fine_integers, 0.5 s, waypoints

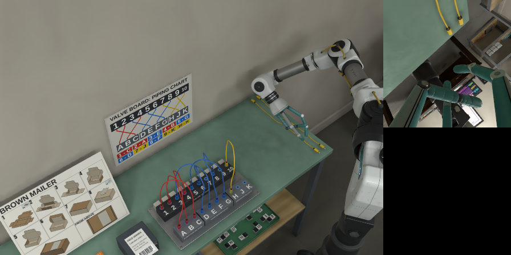R 244 -400 107, -75 36 -55, -59 1 81, 50, tips 0 54 154, 18 10 199, -17 10 200. Base. Camera 272 938 1565, 23 -63 -74, -95 -32 -2
24396,-39999,10660,15623,-19033,-12012,4967,0,5365,15406,1759,1030,19933,-1690,1006,19978,0,0,0

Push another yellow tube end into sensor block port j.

17945,-43553,4531,11398,-20467,-12168,4935,0,5355,15420,1763,1060,19950,-1689,995,19983,-4,11,-4
